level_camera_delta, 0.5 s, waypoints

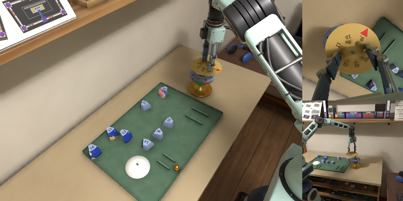R 244 579 808, 1 100 -1, 16 -1 -99, 65. Base. Camera 791, -2 72 70, 100 3 0

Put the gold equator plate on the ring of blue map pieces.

R502502542501499501485 B501501500
